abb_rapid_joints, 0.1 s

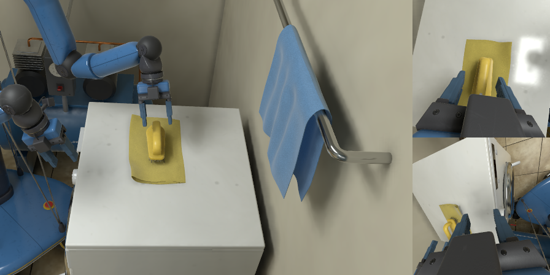R joints -23 11 119 10 -107 73, 486 -3 143, 29 30 -91, -64 -64 -42, 51. L joints 21 12 114 22 -104 -58, 539 305 131, 43 -22 -87, -69 -70 -16, 68. Torso joints 704. Camera 1271 -488 1109, -41 60 -69, 75 65 12
T_ROB_R: MoveAbsJ [-23.2,10.8,119.4,9.5,-106.9,73.0], vmax, fine, tool0;
T_ROB_R: g_MoveTo 51.2;
T_ROB_L: MoveAbsJ [21.0,11.7,114.1,21.9,-104.4,-58.4], vmax, fine, tool0;
T_ROB_L: g_MoveTo 67.6;
Set_torso [704.1];

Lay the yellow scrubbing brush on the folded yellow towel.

T_ROB_L: MoveAbsJ [21.6,12.3,120.0,23.3,-105.3,-57.8], vmax, fine, tool0;
